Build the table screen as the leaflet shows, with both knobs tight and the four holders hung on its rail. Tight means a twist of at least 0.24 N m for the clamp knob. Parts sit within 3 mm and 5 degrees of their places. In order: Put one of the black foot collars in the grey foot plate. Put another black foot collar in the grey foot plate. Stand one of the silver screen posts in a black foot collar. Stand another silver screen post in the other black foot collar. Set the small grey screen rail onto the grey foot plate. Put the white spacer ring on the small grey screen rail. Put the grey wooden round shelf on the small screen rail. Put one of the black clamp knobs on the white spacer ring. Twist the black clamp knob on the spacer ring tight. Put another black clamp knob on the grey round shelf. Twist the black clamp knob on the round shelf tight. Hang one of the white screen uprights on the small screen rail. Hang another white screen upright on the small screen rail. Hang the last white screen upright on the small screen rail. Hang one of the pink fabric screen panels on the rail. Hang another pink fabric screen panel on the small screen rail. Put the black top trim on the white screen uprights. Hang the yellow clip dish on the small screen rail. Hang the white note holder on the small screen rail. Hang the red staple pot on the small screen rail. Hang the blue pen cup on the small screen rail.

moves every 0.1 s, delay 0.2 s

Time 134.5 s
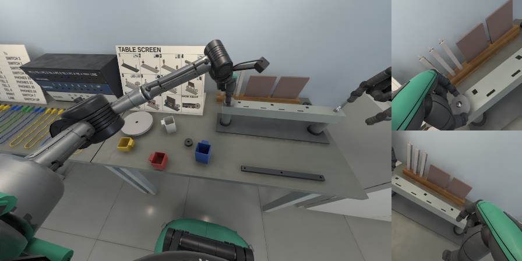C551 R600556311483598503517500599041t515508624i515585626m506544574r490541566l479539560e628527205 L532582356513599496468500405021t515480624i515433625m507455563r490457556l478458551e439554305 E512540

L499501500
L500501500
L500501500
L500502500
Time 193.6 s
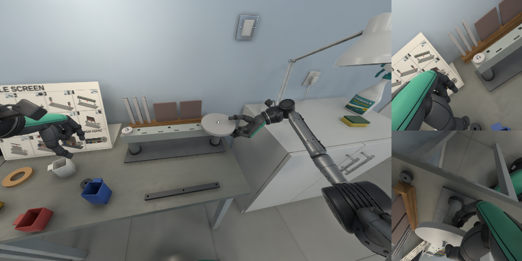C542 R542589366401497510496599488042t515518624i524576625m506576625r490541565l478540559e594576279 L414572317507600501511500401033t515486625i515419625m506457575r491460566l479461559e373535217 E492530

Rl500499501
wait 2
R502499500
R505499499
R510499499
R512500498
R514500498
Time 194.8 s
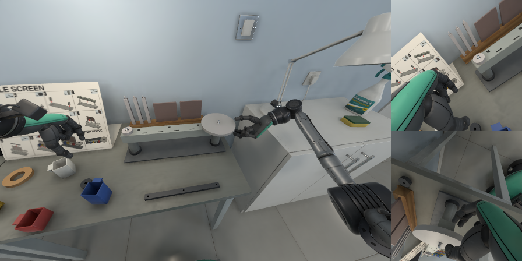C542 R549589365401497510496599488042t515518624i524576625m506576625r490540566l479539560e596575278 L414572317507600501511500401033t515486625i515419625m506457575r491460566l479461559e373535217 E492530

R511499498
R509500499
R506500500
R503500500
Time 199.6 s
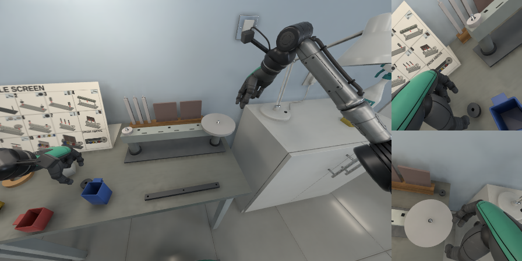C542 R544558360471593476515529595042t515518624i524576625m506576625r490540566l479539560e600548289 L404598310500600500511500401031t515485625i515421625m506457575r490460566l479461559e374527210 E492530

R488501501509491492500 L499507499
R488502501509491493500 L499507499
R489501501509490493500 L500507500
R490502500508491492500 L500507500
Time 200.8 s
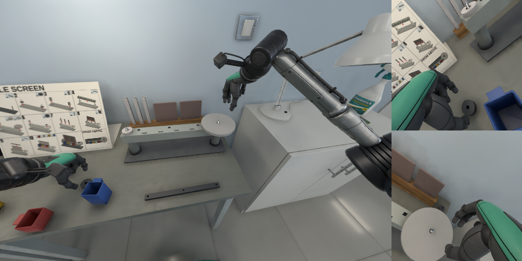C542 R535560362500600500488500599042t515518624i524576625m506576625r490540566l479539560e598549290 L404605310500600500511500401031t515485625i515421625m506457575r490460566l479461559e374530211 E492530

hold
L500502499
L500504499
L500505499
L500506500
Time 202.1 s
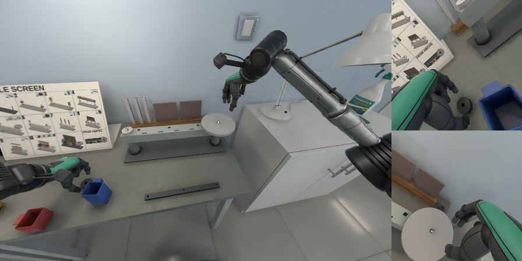C542 R534560362500600500488500599042t515518624i524576625m506576625r490540566l479539560e598549290 L404611310500600500511500401031t515485625i515421625m506457575r490460566l479461559e374532212 E492530

L500506499
L500506499
L500506499
L500506500
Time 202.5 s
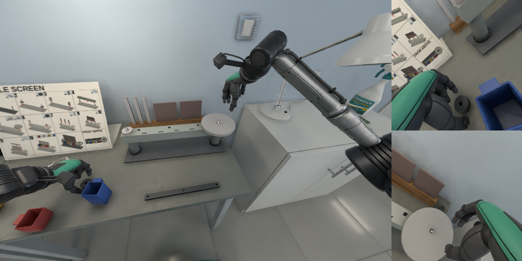C542 R534560362500600500488500599042t515518624i524576625m506576625r490540566l479539560e598549290 L403613310500600500511500401031t515485625i515421625m506457575r490460566l479461559e374534213 E492530

L500505500
L500504500
hold
hold
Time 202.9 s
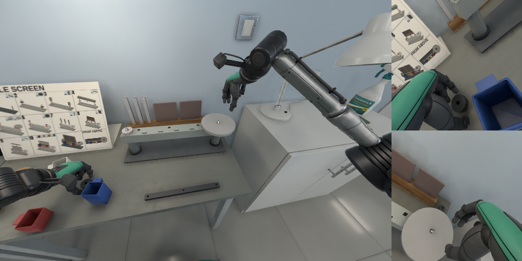C542 R534560362500600500488500599042t515518624i524576625m506576625r490540566l479539560e598549290 L404616310500600500511500401031t515485625i515421625m506457575r490460566l479461559e374535213 E492530

hold
Lt500497500i500503500
Lt500495500i500505500
Li500505500
Lt500495500i500505500
Lt500496500i500505500
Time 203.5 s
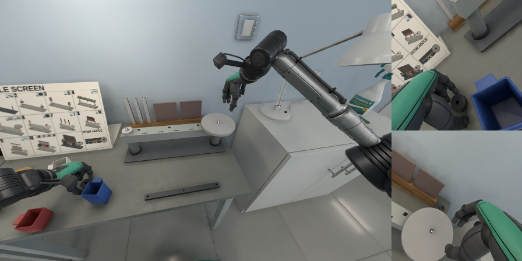C542 R534560362500600500488500599042t515518624i524576625m506576625r490540566l479539560e598549290 L403616310500600500511500401028t515483625i515423625m506457575r490460566l479461559e374535213 E492530

Lt500496500i500505500
Lt500496500i500505500
L500500499t500495500i500505500
Lt500499500i500502500
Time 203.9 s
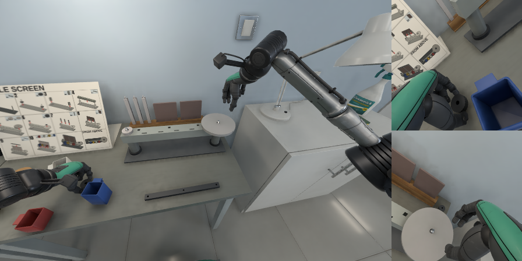C542 R534560362500600500488500599042t515518624i524576625m506576625r490540566l479539560e598549290 L403616310500600500511500401020t515478625i515429626m506457575r490460566l479461559e374535213 E492530

Lt500495499i500506499m500500499r500500499
L500500500t500491497i501510497m500500497r500500497l500500498
Lt500490497i501511497l501500497
Lt500489497i501511497m500500497r500500497
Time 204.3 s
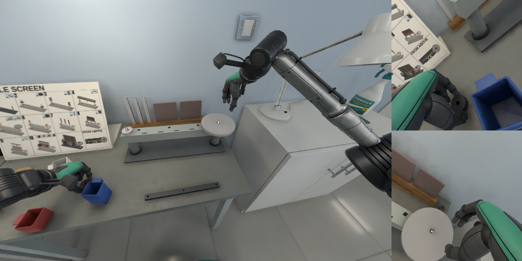C542 R534560362500600500488500599042t515518624i524576625m506576625r490540566l479539560e598549290 L403616309500600500511500401018t515476625i515431626m506457574r490460566l479461559e374535213 E492530

Lm500500497r500500497l501499497
Lt501489498m500500497
L500498500m500500497r500500497l500500498
L499492500m500500497r500499497l500500498
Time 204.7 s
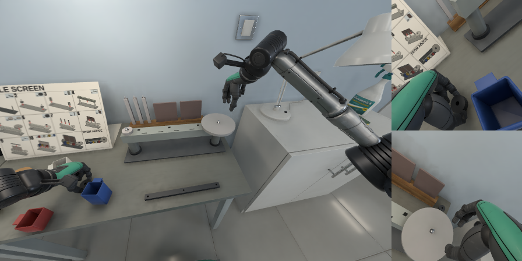C542 R534560362500600500488500599042t515518624i524576625m506576625r490540566l479539560e598549290 L403616309500600500511500401016t515476624i515432625m506456570r490460561l479461555e374535213 E492530

L498485500
L498476499m500500497r500499498l500499498
L499470499
L500466501
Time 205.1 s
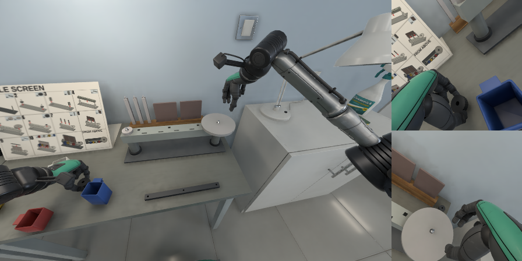C542 R534560362500600500488500599042t515518624i524576625m506576625r490540566l479539560e598549290 L403613309500600500511500401016t515476624i515432625m506456567r490460559l479460553e374533213 E492530

L501464503t500489498m500499498r500499499l500499499
L502463506
L503463510
L505465514r500499499l500499499
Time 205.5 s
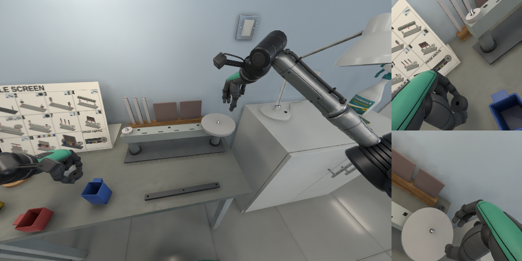C542 R534560362500600500488500599042t515518624i524576625m506576625r490540566l479539560e598549290 L403598310500600500511500401017t515476624i515432625m506456564r490459557l478459552e374527210 E492530

L506469517
L507476519
L509481520
L513483521
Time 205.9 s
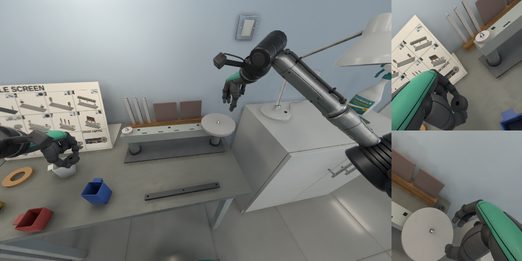C542 R534560362500600500488500599042t515518624i524576625m506576625r490540566l479539560e598549290 L405585316500600500511500401017t515476624i515432625m506455563r490458556l478458551e374530212 E492530

L518484523
L522486526e510532541
L525489528
L526490529
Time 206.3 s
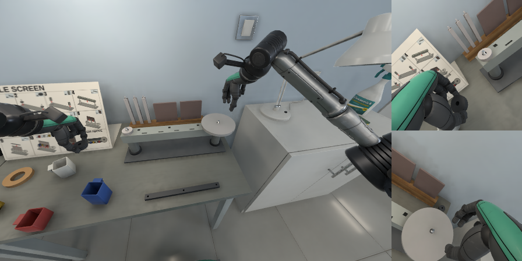C542 R534560362500600500488500599042t515518624i524576625m506576625r490540566l479539560e598549290 L411578325501600500511500401017t515476624i515432625m506455563r490458556l478458551e375544224 E492530

L526493529
L524495529
L522498528
L519502526
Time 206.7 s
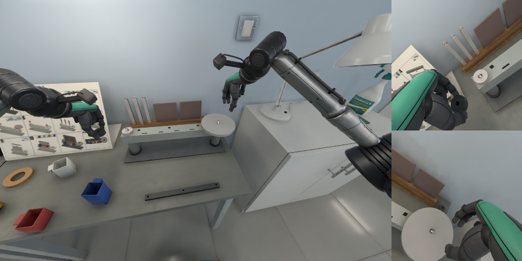C541 R534565363500600500488500599042t515518624i524576625m506576625r490540566l479539560e598553291 L421579338500600500511500401017t515476624i515432625m506455563r490458556l478458551e381558242 E492530

L516506522
L512506517
L508504512
L504502506
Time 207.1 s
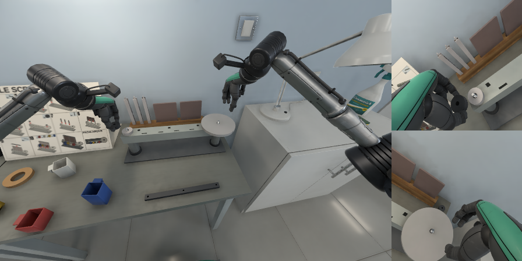C542 R534561362500600500488500599042t515518624i524576625m506576625r490540566l479539560e598549290 L429576347500600500511500401017t515476624i515432625m506455563r490458556l478458551e389558254 E492530

hold
hold
hold
hold
L501500500
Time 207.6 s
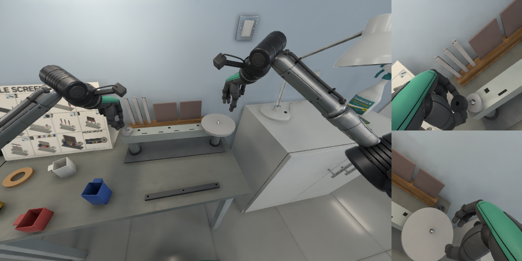C541 R534565363500600500488500599042t515518624i524576625m506576625r490540566l479539560e598553291 L430581351500600500511500401017t515476624i515432625m506455563r490458556l478458551e391562258 E492530

L502501500
L504501501
L506501501
L506501501
L506501501
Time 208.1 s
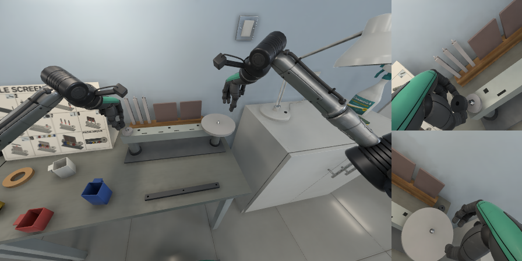C541 R534565363500600500488500599042t515518624i524576625m506576625r490540566l479539560e598553291 L431582351500600500511500401017t515476624i515432625m506455563r490458556l478458551e391563258 E492530

L505500501
L506500501
L505501501
L504501500
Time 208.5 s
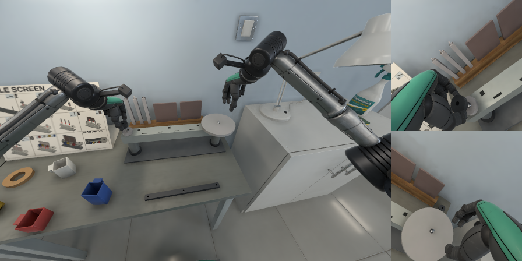C541 R534565363500600500488500599042t515518624i524576625m506576625r490540566l479539560e598553291 L433582351500600500511500401017t515476624i515432625m506455563r490458556l478458551e392563259 E492530

hold
hold
L500500500
L500501500
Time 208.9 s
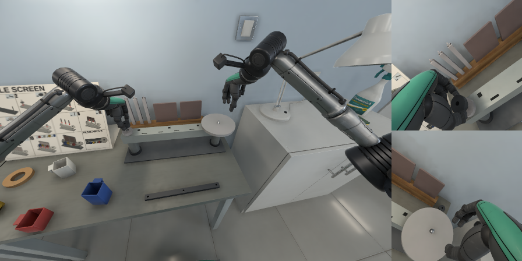C542 R534561362500600500488500599042t515518624i524576625m506576625r490540566l479539560e598549290 L435578351500600500511500401017t515476624i515432625m506455563r490458556l478458551e393560259 E492530

hold
Lt499489498i502511498r499499500
L500500500
L500501500
hold
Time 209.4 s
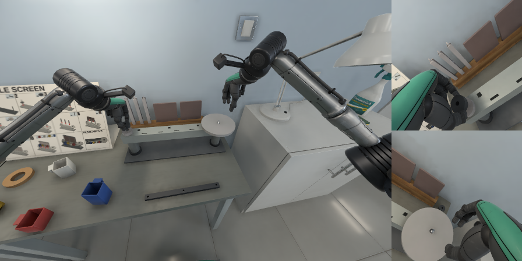C542 R534561362500600500488500599042t515518624i524576625m506576625r490540566l479539560e598549290 L435579351500600500511500401017t515476624i515432625m506455563r490458556l478458551e393560259 E492530

hold
L500501499
L500502499
hold
L500499500
Lt502489497
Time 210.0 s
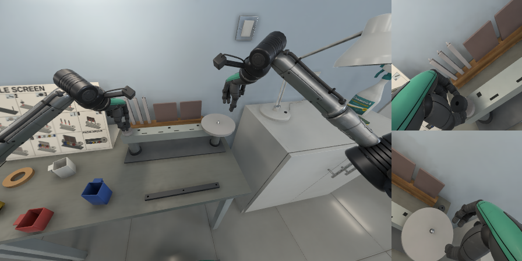C541 R534565363500600500488500599042t515518624i524576625m506576625r490540566l479539560e598553291 L435583352500600500511500401017t514475624i515432626m506455563r489457556l478458550e393564260 E492530

L500500500
hold
hold
hold
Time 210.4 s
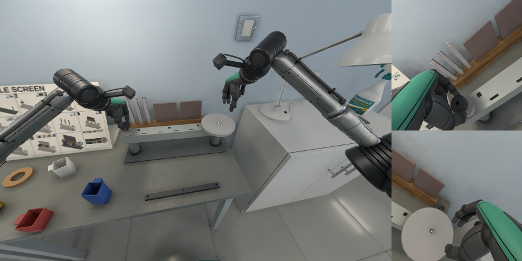C542 R534561362500600500488500599042t515518624i524576625m506576625r490540566l479539560e598549290 L435579351500600500511500401016t514475624i515432626m506455563r489457556l478458550e393560259 E492530

hold
L500500499
hold
L500501499
hold
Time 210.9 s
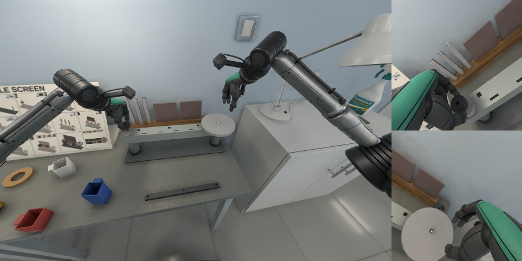C541 R534565363500600500488500599042t515518624i524576625m506576625r490540566l479539560e598553291 L435583351500600500511500401016t514475624i515432626m506455563r489457556l478458550e393564260 E492530

L500501500
hold
hold
hold
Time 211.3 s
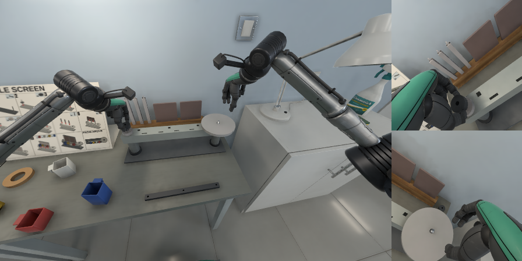C541 R534565363500600500488500599042t515518624i524576625m506576625r490540566l479539560e598553291 L435584351500600500511500401017t515475624i515432626m506455563r489457556l478458550e393564260 E492530

Lt500497499i500503499m500500501r500500501l500500501
L500500500t500504500i500496500m500500502r500501502
L500501500t500504500i500495500m500500503r500501502l500501502
Lt501503500m500500503r500501502l501501502
Li499498500r500500502
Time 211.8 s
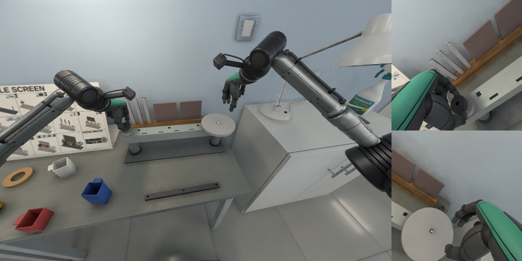C541 R534565363500600500488500599042t515518624i524576625m506576625r490540566l479539560e598553291 L435584351500600500511500401019t514477624i515431625m506455564r490457557l477458551e393564260 E492530

Lt502501500i499500500m500500502r500500502l501500501
L500500499t501499500i499502500l500500501
Lt501496500i500505500r500500501l500500501
Lt500491499i501509499m500500501r500500501
L500501500t500489499i501512499
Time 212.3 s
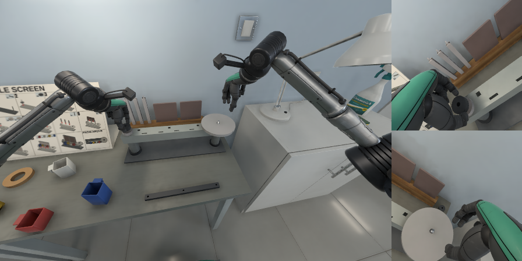C541 R534565363500600500488500599042t515518624i524576625m506576625r490540566l479539560e598553291 L435584351500600500511500401023t516480624i514427626m506456567r490458560l478459553e393564260 E492530

Lt498490498i502510498m500500502r500500501l500500501
Lt497491498
Lt496490498i504509498
Lt494489498i505510498
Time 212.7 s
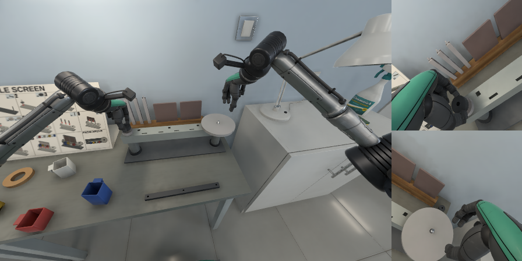C541 R534565363500600500488500599042t515518624i524576625m506576625r490540566l479539560e598553291 L435584351500600500511500401017t516476624i514432626m506456568r490458561l478459554e393564259 E492530

Lt493488499i506510498l501500500
Lt493487499i506511498
Lt495485499i506512498r500500501
Lt497485499i504512498
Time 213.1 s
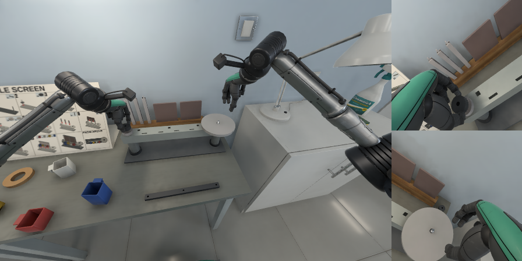C541 R534565363500600500488500599042t515518624i524576625m506576625r490540566l479539560e598553291 L435584351500600500511500401016t509476624i521433626m506456570r490458561l478459555e393564260 E492530

Lt499485499i501511498
Lt496495499i503501500
Lt496499499i505498500
Lt497501500i504497500
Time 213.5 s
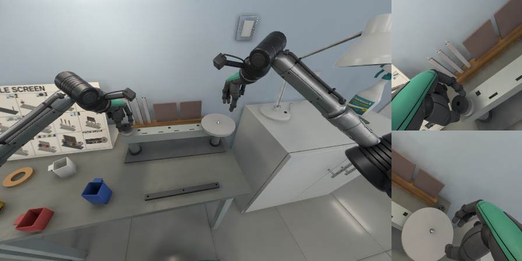C541 R534565363500600500488500599042t515518624i524576625m506576625r490540566l479539560e598553291 L435584351500600500511500401008t499471625i530439626m506456570r490458562l478459555e393564260 E492530

Lt502505500i499494500
Lt510508500i490491500
L500500500t518508500i484491500
Lt518506500i484494500
